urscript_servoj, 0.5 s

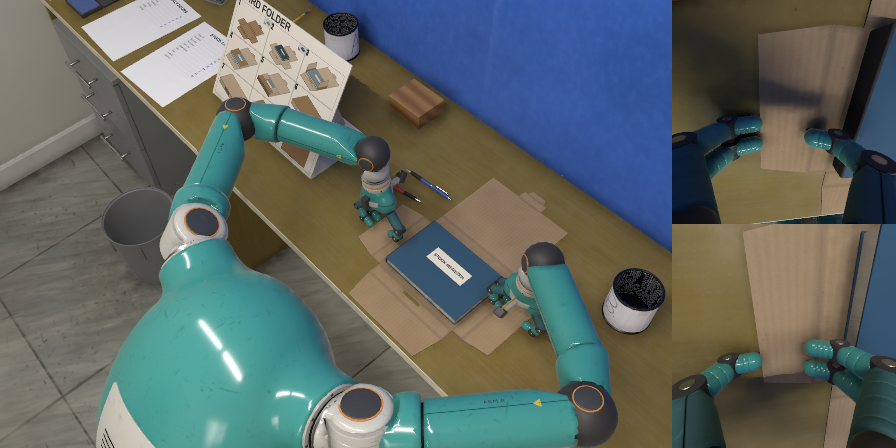R joints 108 67 -78 99 95 -76 -35, 543 -175 4, 0 12 -99, -1 99 12, 41, tips 0 -30 130, 12 28 130, -12 27 131. L joints 97 69 -64 112 -91 82 -25, 490 167 3, 0 -12 -99, 2 -99 12, 40, tips 0 29 129, 12 -29 131, -12 -29 131. Torso joints 326. Base. Camera -125 -554 1302, 34 50 -80, 77 -63 -7
servoj([1.8770, 1.1774, -1.3567, 1.7342, 1.6509, -1.3203, -0.6117]) # right
rq_move(173) # right
set_thumb([0.000, -0.030, 0.130]) # right
set_index([0.012, 0.028, 0.130]) # right
set_middle([-0.012, 0.027, 0.131]) # right
servoj([1.6865, 1.2068, -1.1238, 1.9517, -1.5962, 1.4287, -0.4278]) # left
rq_move(173) # left
set_thumb([0.000, 0.029, 0.129]) # left
set_index([0.012, -0.029, 0.131]) # left
set_middle([-0.012, -0.029, 0.131]) # left
set_torso([0.326])
set_base([0.000, 0.000, 0.0000])

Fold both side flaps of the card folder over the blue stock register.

servoj([1.8852, 1.1740, -1.3515, 1.7310, 1.6576, -1.3285, -0.6106]) # right
rq_move(202) # right
set_thumb([0.000, -0.025, 0.128]) # right
set_middle([-0.012, 0.027, 0.130]) # right
servoj([1.6945, 1.2071, -1.1176, 1.9528, -1.5867, 1.4331, -0.4271]) # left
rq_move(204) # left
set_index([0.012, -0.025, 0.130]) # left
set_middle([-0.012, -0.025, 0.130]) # left
set_base([0.000, 0.000, -0.0001])
